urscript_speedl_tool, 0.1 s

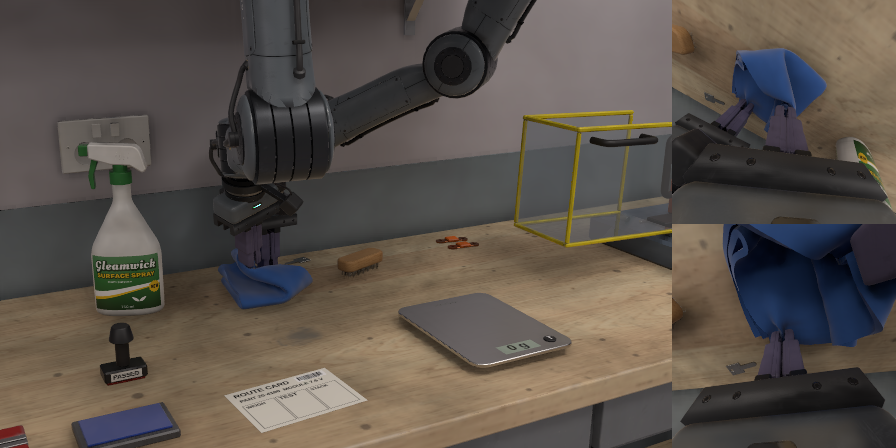R -120 488 1376, 0 100 0, -87 0 -50, 6. L -140 434 1272, -1 95 31, -69 22 -69, 3. Base. Camera 510, 0 29 96, 100 0 0

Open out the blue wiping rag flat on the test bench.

speedl(in_tool([0.001, 0.013, 0.000, 0.00, 0.00, 0.00]), a=5) # right
rq_move(241) # right
speedl(in_tool([0.000, 0.000, 0.000, 0.00, 0.00, 0.00]), a=5) # left
rq_move(255) # left
set_base([0.000, 0.000, 0.00])
